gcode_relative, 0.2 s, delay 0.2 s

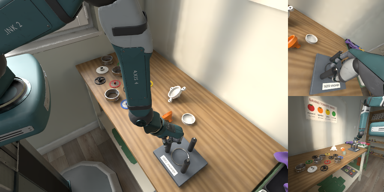R 499 -181 105, 0 0 -100, 91 -41 0, 7, tips 2 31 125, 28 62 125, 7 45 70. Camera 259 -436 718, 30 62 -72, 90 -43 0

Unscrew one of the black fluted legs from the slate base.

G91 G1 X0.0 Y0.0 Z0.0 A0.0 B0.0 C0.0 S6.5
M100 (thumb) 0.7 7.3 -0.9
M100 (index) 1.4 -7.8 -0.9
